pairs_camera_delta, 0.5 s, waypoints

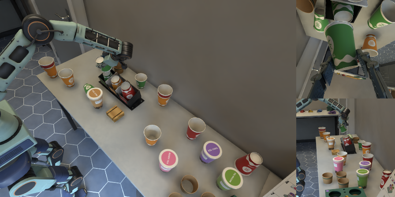R -284 -225 1027, -63 1 77, -30 92 -26, 53. Base. Camera 915, 6 -63 -78

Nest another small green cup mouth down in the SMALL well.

position x=-3 y=+7 z=+34 rotation rx=-7.0 ry=-2.1 rz=+8.1 grip=-1 | base forward=+0 left=+0 turn_left=+0.0
